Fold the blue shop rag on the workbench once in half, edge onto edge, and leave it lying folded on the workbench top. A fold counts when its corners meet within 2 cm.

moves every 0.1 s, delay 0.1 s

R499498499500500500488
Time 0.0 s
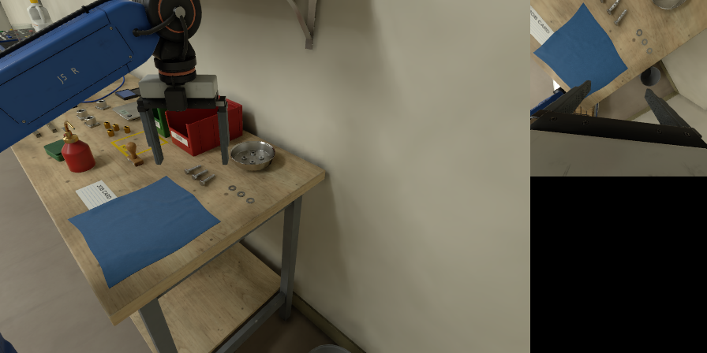C536 R460589381499600500600501499128

R490500492500504500500
R477504481501509499475
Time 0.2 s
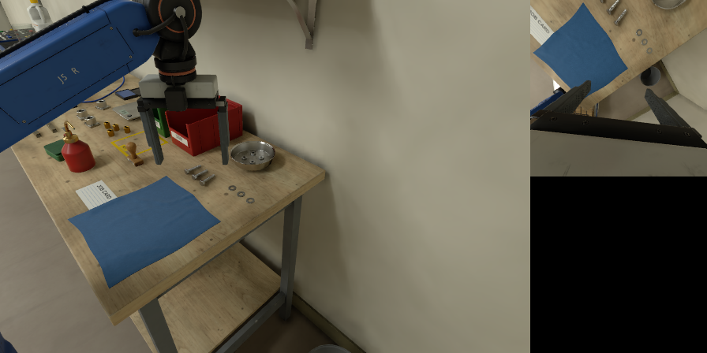C536 R459589380499600499600501497116

R467507473501514499500
R465511471500516499485
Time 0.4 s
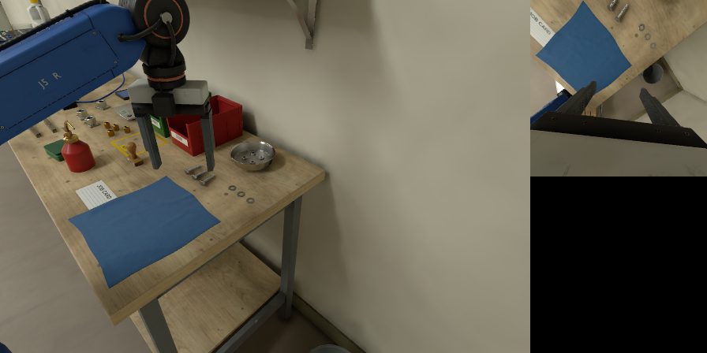C536 R452591374500600500599500487103

R465515472500516500500
R464516472500516500486
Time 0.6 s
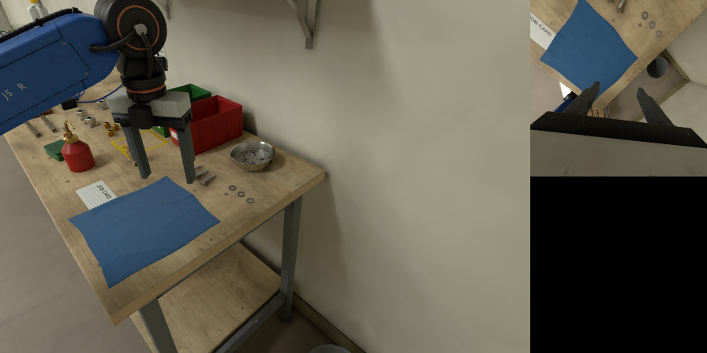C536 R445595369500600500597500476088

R465519472500517500500
R467521473500518500485
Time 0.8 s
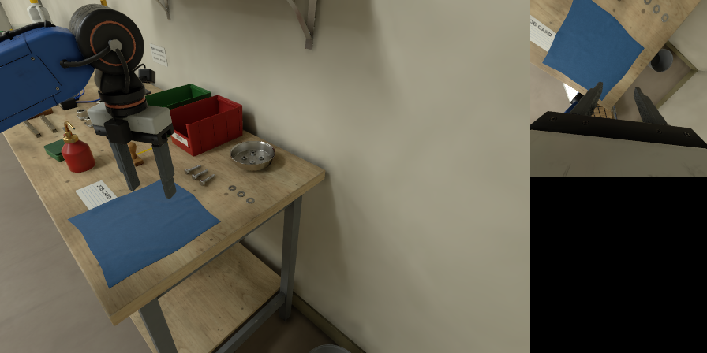C536 R438599363500600500593500464074

R469524474500517501500
R470527475500517501488
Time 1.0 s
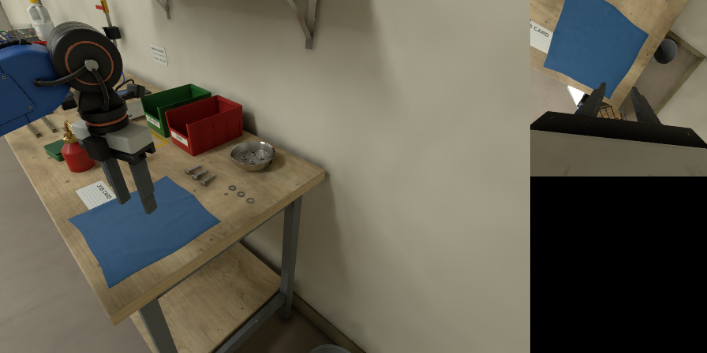C536 R431604358500600500588500452059

R473530477500517500500
R474531479500516500488
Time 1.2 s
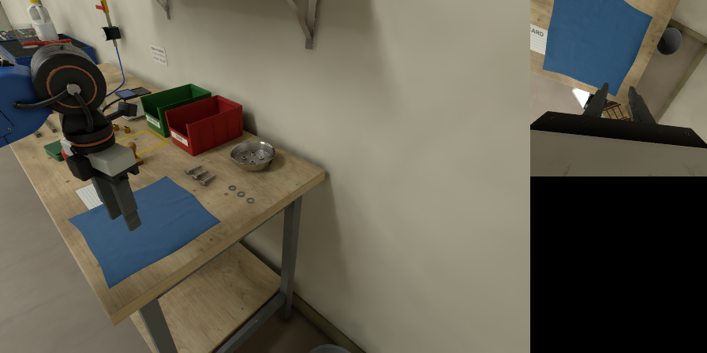C536 R427610354500600500583500444047

R477533482500515500500
R480533483500514500500
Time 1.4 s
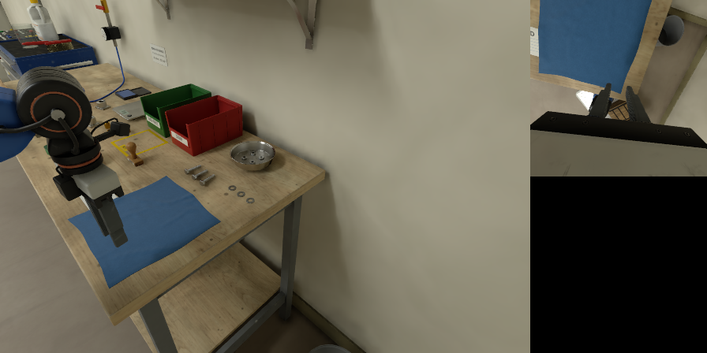C536 R420619350500600500574500433035

R486524487500510500500
R493510494500505500500
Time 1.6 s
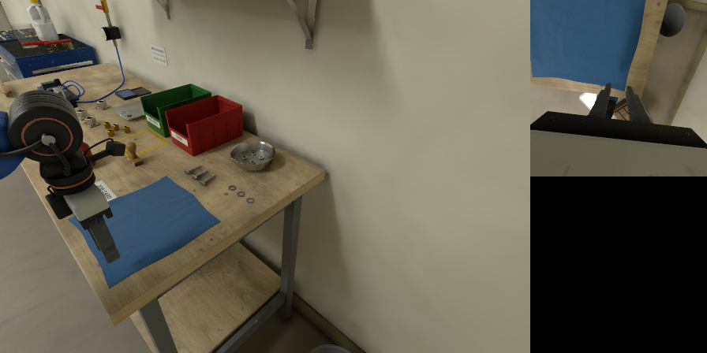C536 R417625347500600500568500427035

hold
hold
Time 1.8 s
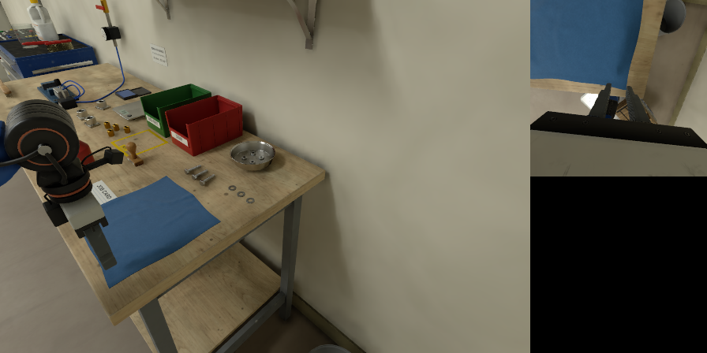C536 R417626347500600500567500426035

hold
R499498499
hold
R498497498
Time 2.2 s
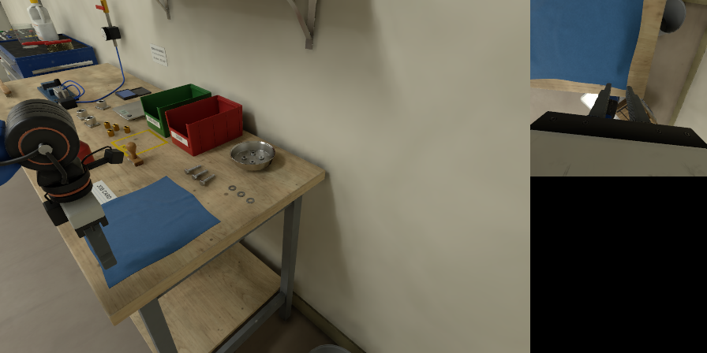C536 R417625347500600500567500426035

R499496498
hold
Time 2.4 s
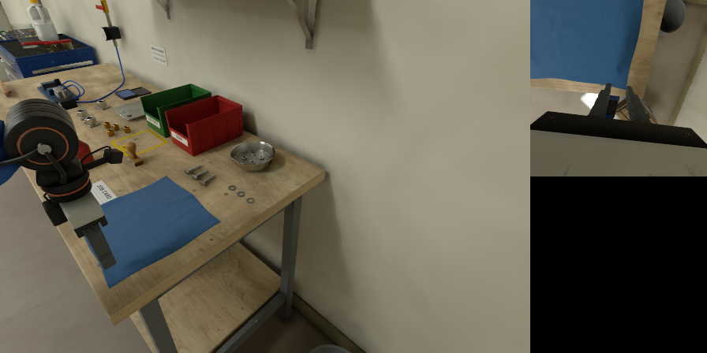C536 R417625346500600500567500426035

hold
R499499499
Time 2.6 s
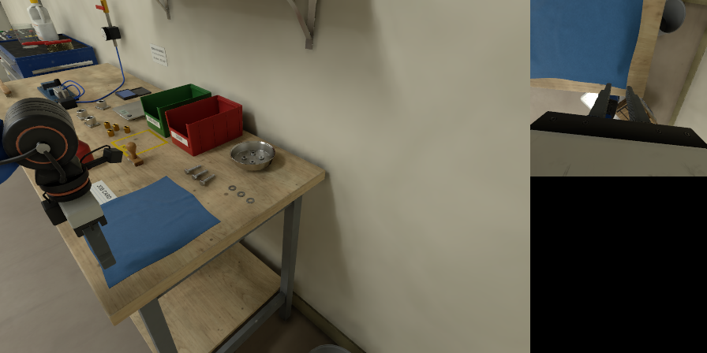C536 R417625346500600500567500426035

R499500499
R498509497
R497520496
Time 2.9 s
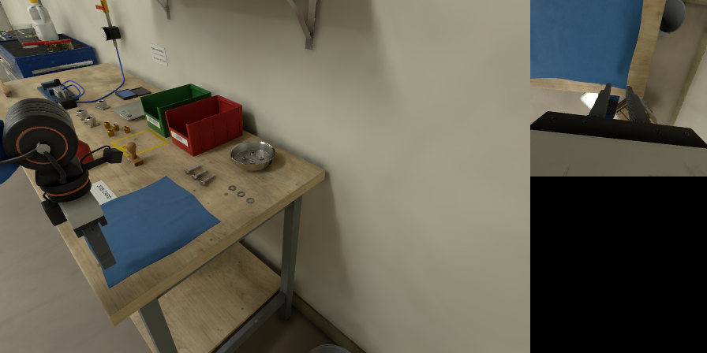C536 R417625346500600500567500426035

R497525496
R498523497
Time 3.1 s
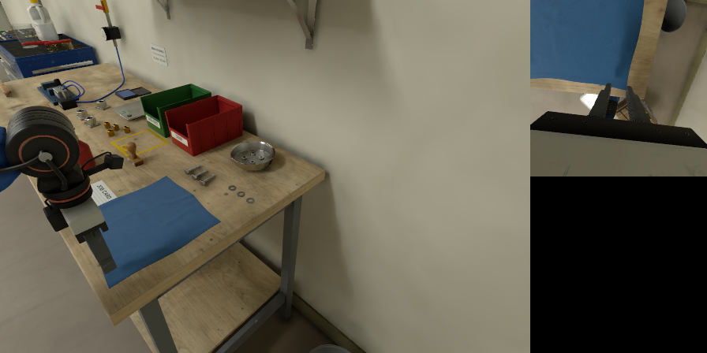C536 R416629346500600500568500426035

R499518498
R499514499
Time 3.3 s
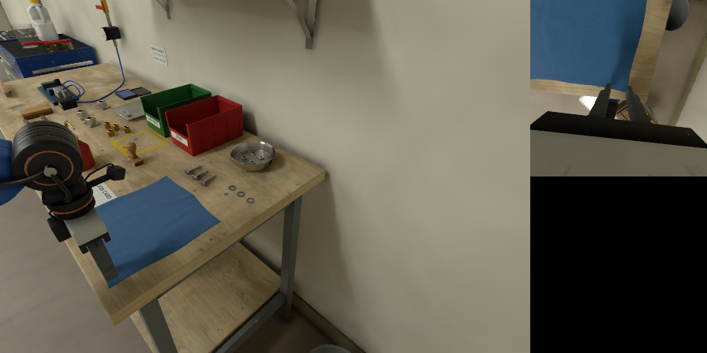C536 R416636345500600500568500426035

R499507499
hold
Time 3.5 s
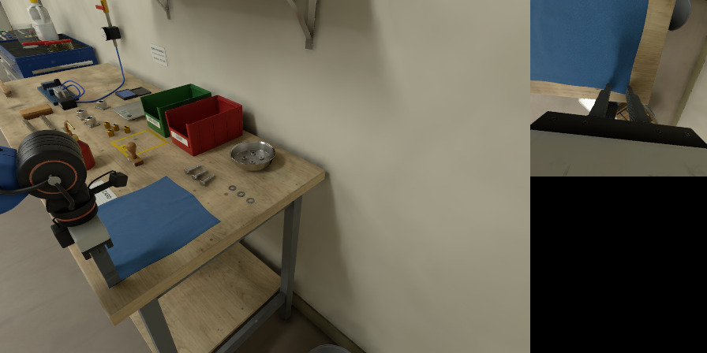C536 R416639345500600500568500426035

hold
R500500499
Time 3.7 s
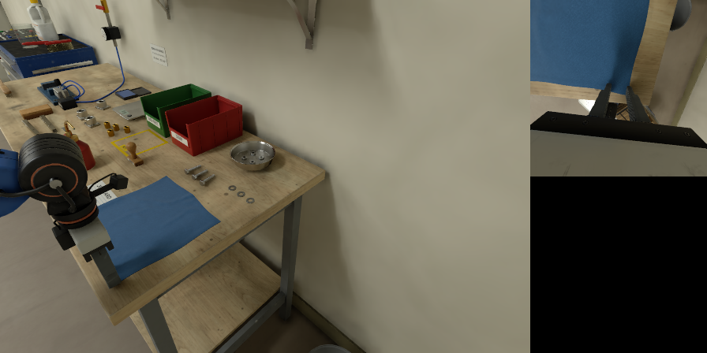C536 R416639345500600500568500426035

R500501499
hold
R500501499
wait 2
R499501500500500500490
R498501501500500500490
R497501502500500500490
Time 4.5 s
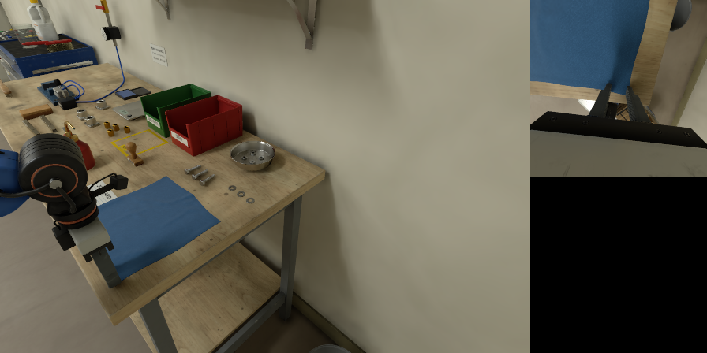C536 R416639345500600500567500426035

R496501503
R495501504500500500490
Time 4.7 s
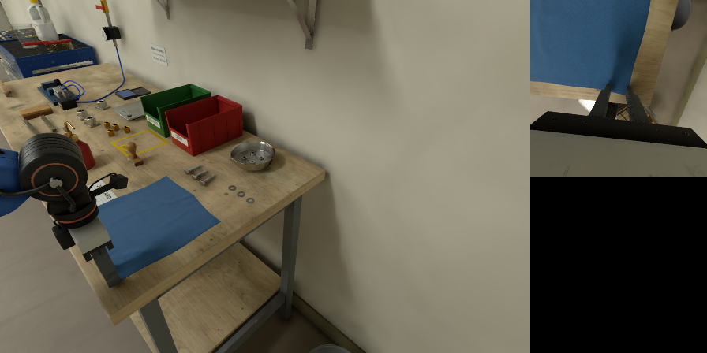C536 R415639346500600500567500426025

R495501504500500500490
R496501503500500500492
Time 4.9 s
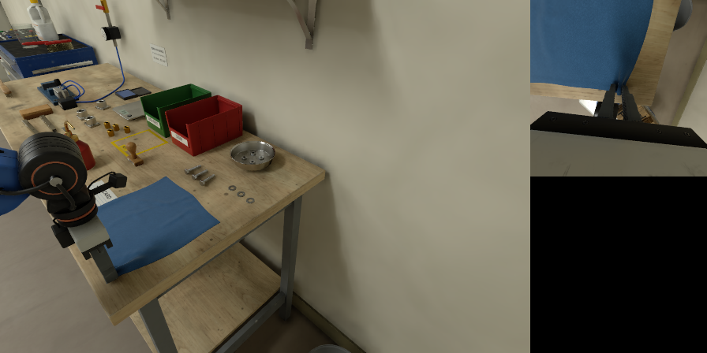C536 R414639347500600500567500426015

R498501501500500500493
hold
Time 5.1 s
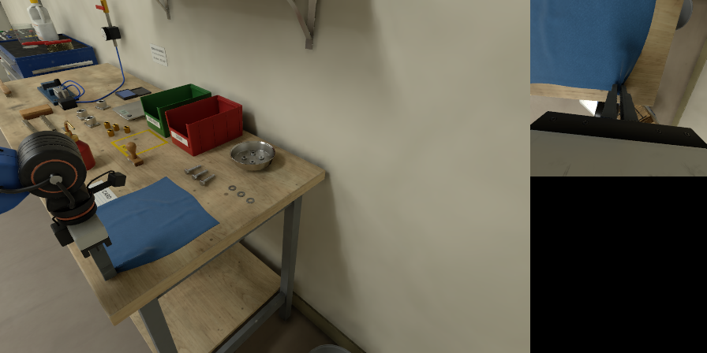C536 R414639347500600500567500426008

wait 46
R498500500
R496492503
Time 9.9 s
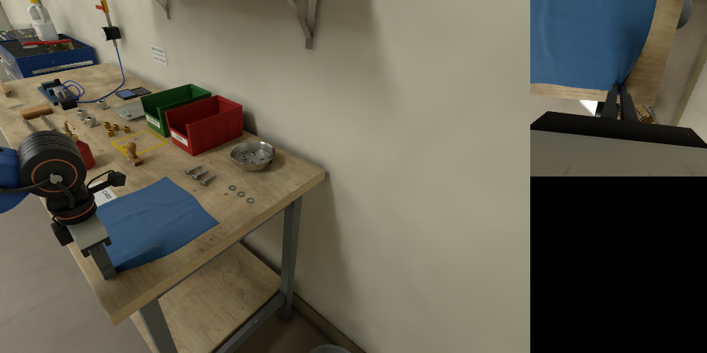C536 R414639347500600500567500426008

R493484506
R488480511
